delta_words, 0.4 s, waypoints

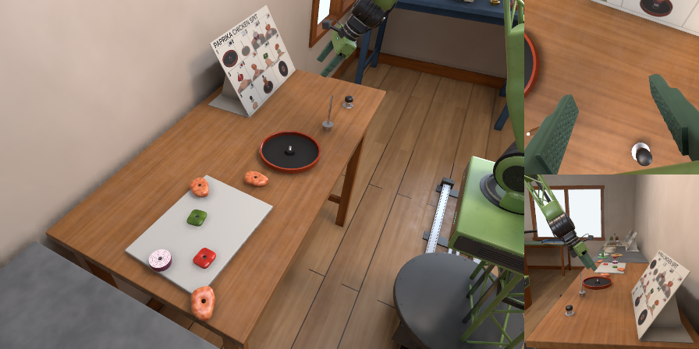R 207 621 1199, -51 85 11, -5 -16 99, 75. Base. Camera 815, 0 69 72, 100 1 0

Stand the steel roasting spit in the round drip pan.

R right 24 down 26 near 112 tipnear 6 ccw 12 tipright 17 close 39
